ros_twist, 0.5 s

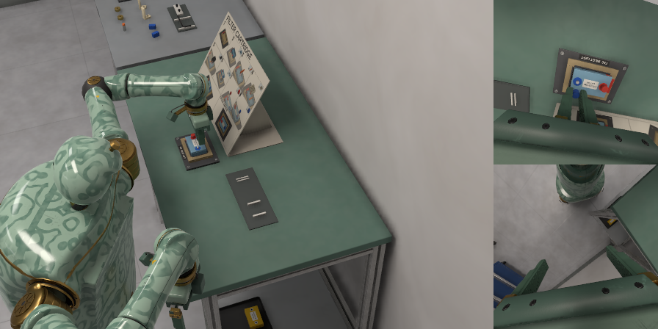R 382 -125 207, 0 1 -100, 0 100 1, 110. L 218 563 73, 0 0 -100, -50 87 0, 13. Base. Camera 739 -895 1461, -18 69 -70, 98 21 -5

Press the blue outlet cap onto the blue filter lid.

right_twist: {linear: {x: 0.000, y: 0.000, z: 0.000}, angular: {x: 0.00, y: 0.00, z: 0.00}}
right_gripper: {position: 0.110}
left_twist: {linear: {x: -0.015, y: -0.007, z: -0.007}, angular: {x: 0.00, y: 0.00, z: 0.00}}
left_gripper: {position: 0.008}
cmd_vel: {linear: {x: 0.000, y: 0.000}, angular: {z: 0.000}}
